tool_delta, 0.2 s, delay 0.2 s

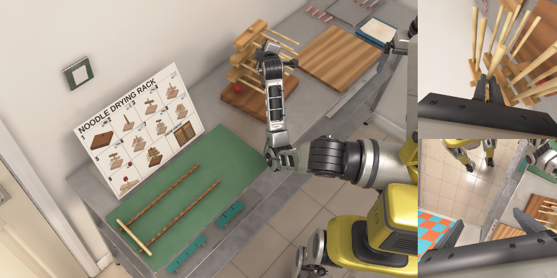R 546 809 829, 0 100 0, -99 0 17, 110. L 199 981 1115, -1 40 92, -32 87 -38, 9. Base. Camera 1253, 0 81 59, 100 0 0

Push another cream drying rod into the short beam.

R500500500 L502500500500500500491
